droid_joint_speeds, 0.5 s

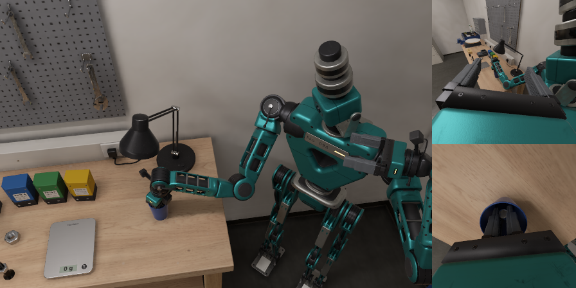R joints 49 -8 47 84 132 104 35, 482 -438 65, 2 -18 -98, -100 -7 0, 16. L joints 79 35 0 129 -71 81 15, 255 103 571, 23 -97 -12, -96 -21 -19, 94. Torso joints 272. Camera 971 207 1346, -51 -39 -76, -60 80 0

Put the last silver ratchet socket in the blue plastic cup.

[0.00, 0.00, 0.00, 0.00, 0.00, 0.00, 0.00, 0.67, 0.00, 0.00, 0.00, 0.00, 0.00, 0.00, 0.00, 0.00, 0.000]
